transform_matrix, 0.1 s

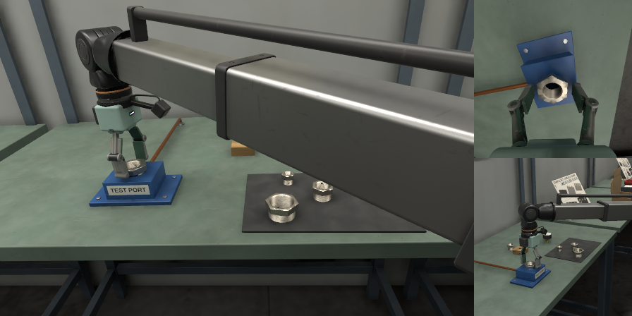R 715 -585 68, -1 0 -100, 17 99 0, 68. Base. Camera 443 -16 354, 8 -89 -44, -100 -6 -6
matrix: -0.985 0.171 -0.010 0.715 0.171 0.985 -0.003 -0.585 0.009 -0.005 -1.000 0.068; gripper: 0.068
base: 0.000 0.000 0.000

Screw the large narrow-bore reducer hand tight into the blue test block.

matrix: -0.941 -0.338 -0.007 0.715 -0.338 0.941 -0.008 -0.586 0.009 -0.005 -1.000 0.068
